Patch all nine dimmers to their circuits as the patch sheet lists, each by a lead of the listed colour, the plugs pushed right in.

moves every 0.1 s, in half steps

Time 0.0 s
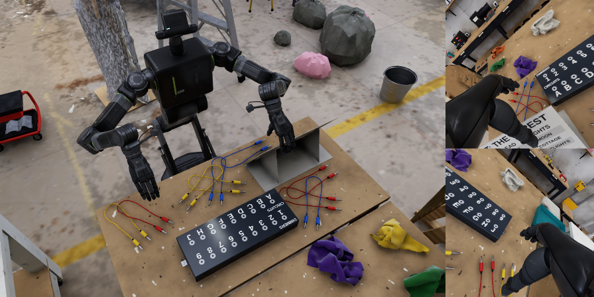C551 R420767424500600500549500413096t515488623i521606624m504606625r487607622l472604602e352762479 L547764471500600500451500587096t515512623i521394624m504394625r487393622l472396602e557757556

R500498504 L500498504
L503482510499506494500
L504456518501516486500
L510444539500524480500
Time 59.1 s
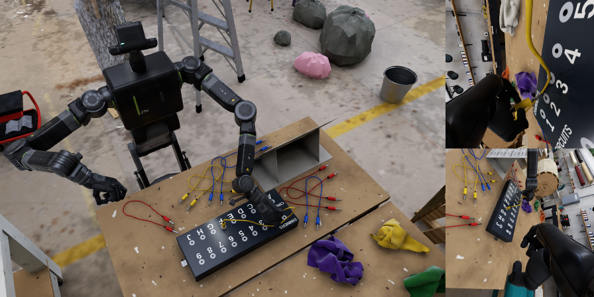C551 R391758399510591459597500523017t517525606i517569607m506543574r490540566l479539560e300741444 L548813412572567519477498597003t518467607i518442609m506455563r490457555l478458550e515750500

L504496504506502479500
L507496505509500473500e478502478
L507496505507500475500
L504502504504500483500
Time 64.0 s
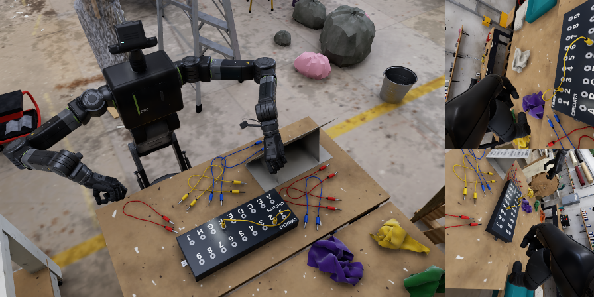C551 R392758399510591459597500523017t517525606i517569607m506543574r490540566l479539560e300740444 L543758436541591491521500598016t517475606i517431608m506456575r490460566l479461559e537724540

hold
B496500500
B484499499
B469497499
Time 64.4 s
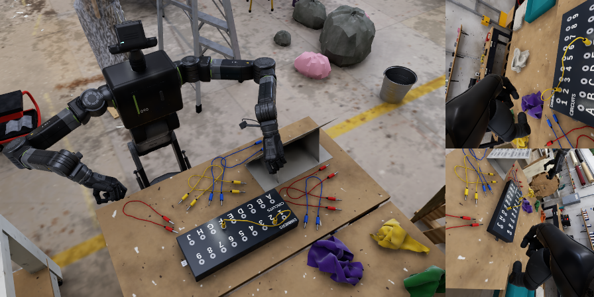C551 R390759401510591459597500523017t517525606i517569607m506543574r490540566l479539560e299740447 L542759437541591492521500598016t517475606i517431608m506456575r490460566l479461559e536724542

B459496499
B460496499
B469497499
B484499499
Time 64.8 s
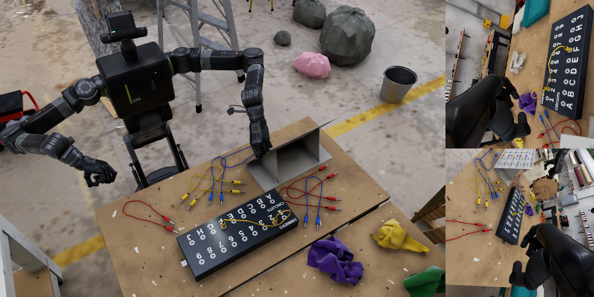C551 R379757418510590458597499522017t517525606i517569607m506543574r490540566l479539560e289740461 L530756454542590490521501598016t517475606i517431608m506456575r490460566l479461559e527724555

R514508480502500502500
hold
hold
hold
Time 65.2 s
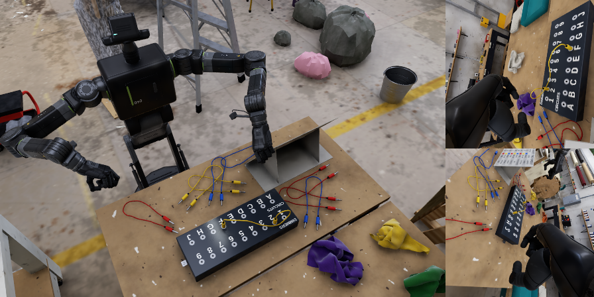C551 R382759414509591459597500522017t517525606i517569607m506543574r490540566l479539560e290740461 L533759449541591491521500598016t517475606i517431608m506456575r490460566l479461559e526724555

hold
hold
hold
hold
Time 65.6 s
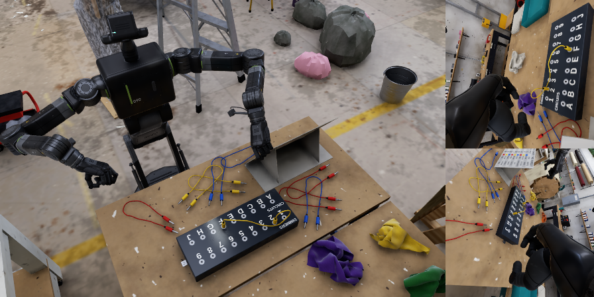C551 R380758416510591459597500522017t517525606i517569607m506543574r490540566l479539560e289740461 L532758452542590491521500598016t517475606i517431608m506456575r490460566l479461559e527724555

R504500498
hold
L496498504500498500500
L475500507500486500500
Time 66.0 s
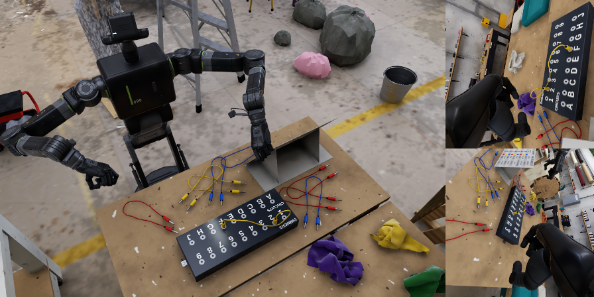C551 R381758415509591459597500522017t517525606i517569607m506543574r490540566l479539560e289740461 L532758451541591492520500598016t517475606i517431608m506456575r490460566l479461559e527724555

R498498502 L450506507500474502500
L432512505500464504500
L426514504500462504500
L422516504499462506500
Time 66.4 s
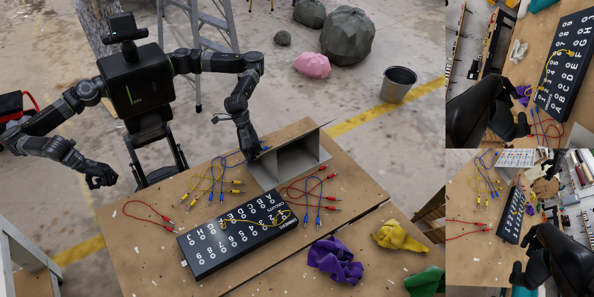C551 R380759415509591459597500522017t517525606i517569607m506543574r490540566l479539560e289740461 L519761452540592501496500600016t517475606i517431608m506456575r490460566l479461559e525724551

L420520506499462508500
L420526508499462510500
L422532508499462512500e483502450
L422540508497464514500e481504450
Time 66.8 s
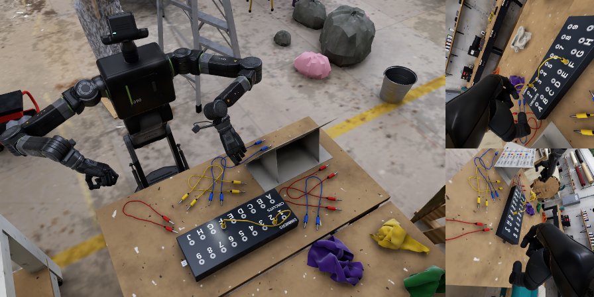C551 R380758415510591459597500522017t517525606i517569607m506543574r490540566l479539560e289740461 L502767454531594510470500595016t517475606i517431608m506456575r490460566l479461559e522724541

L424548508494464515500
L426558508492466517500
L430562507490468519500
L433568509488470521500
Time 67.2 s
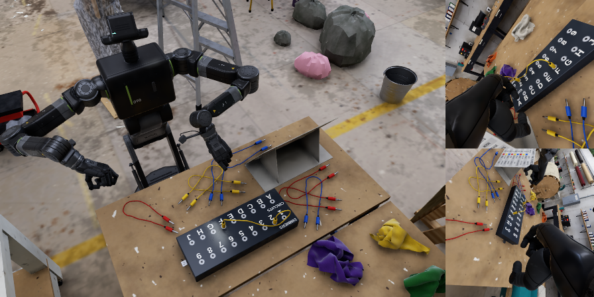C551 R380759415510591459597500522017t517525606i517569607m506543574r490540566l479539560e289740461 L487779454517598509449501586016t517475606i517431608m506456575r490460566l479461559e519729532

L437572509486470524500
L441576508484474524500
L443578508482476524500e489558491
L445578510478480524500e490560499
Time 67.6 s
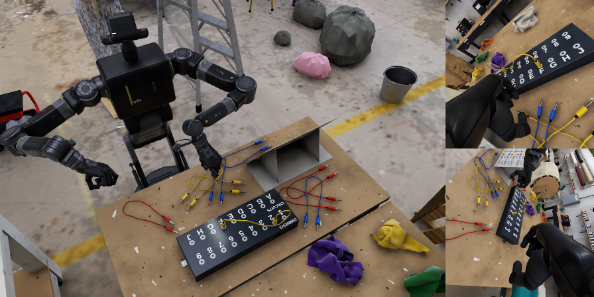C551 R380759415510591459597500522017t517525606i517569607m506543574r490540566l479539560e289740461 L474795455500600500434500575016t517475606i517431608m506456575r490460566l479461559e516741529

L445578508477482527500e491566507
L447576508475484527500e489570513
L450574507473486527500e490568519
L453574509472490525500
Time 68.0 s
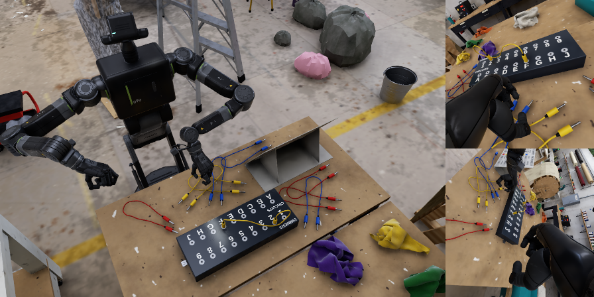C551 R380759415510591459597500522017t517525606i517569607m506543574r490540566l479539560e289740461 L462811455483597481426500568016t517475606i517431608m506456575r490460566l479461559e514754531

L453572509472492525500
L452568507472494525500
L452572507472494523500e479568530
L450574507482498516500e469560513
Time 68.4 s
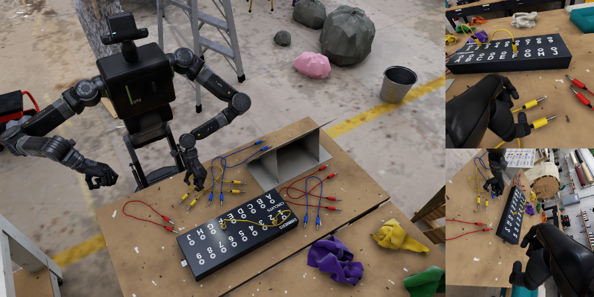C551 R380758415510591459597500522017t517525606i517569607m506543574r490540566l479539560e289740461 L452825456469588463424500564016t517475606i517431608m506456575r490460566l479461559e510769536

L450574507e464554498
L466550506e471536493
L486520503
hold
